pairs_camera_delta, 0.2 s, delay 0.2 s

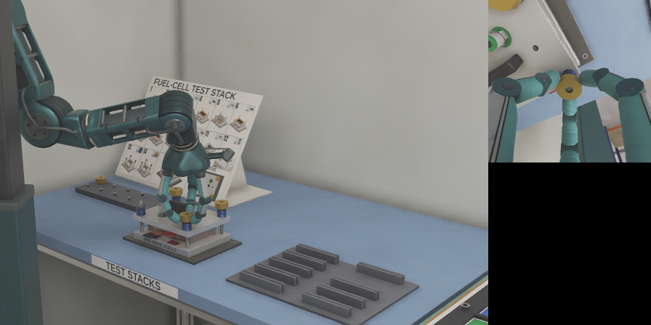R -118 107 1633, 0 96 27, -18 27 -95, 27, tips 0 -22 153, 19 11 153, -19 11 153. Base. Camera 641, 0 -96 -27

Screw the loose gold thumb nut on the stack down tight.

position x=+0 y=+0 z=+0 rotation rx=+0.2 ry=+47.0 rz=+13.2 grip=-2 thumb thumb_x=+0 thumb_y=-1 thumb_z=-1 index index_x=+1 index_y=+1 index_z=-1 middle middle_x=+0 middle_y=+0 middle_z=-1 | base forward=+0 left=+0 turn_left=+0.0
